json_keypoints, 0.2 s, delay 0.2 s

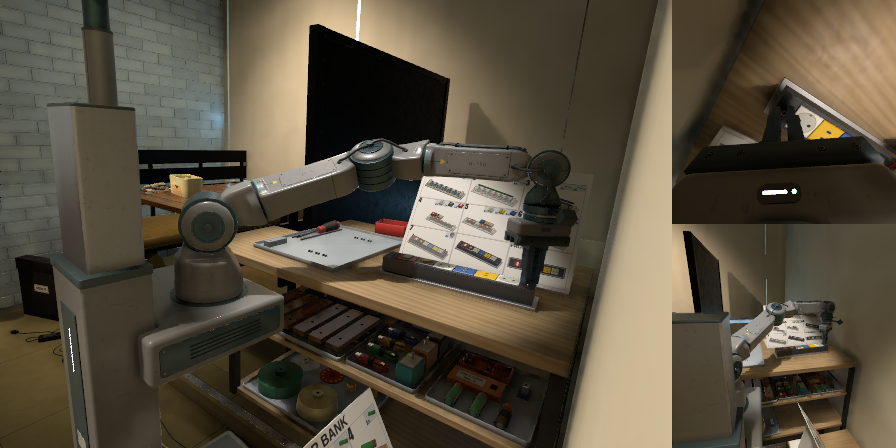R 469 -543 60, 0 0 -100, -73 69 0, 8. Base. Camera -367 -729 323, 74 64 -22, 66 -75 5
{"arm": {"points": [468.7, -543.2, 180.5, 479.0, -553.1, 60.5, 458.7, -533.9, 60.4]}, "base": [0.0, 0.0, 0.000]}

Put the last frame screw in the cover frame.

{"arm": {"points": [469.2, -543.3, 179.3, 472.1, -553.1, 59.3, 465.8, -534.1, 59.3]}}
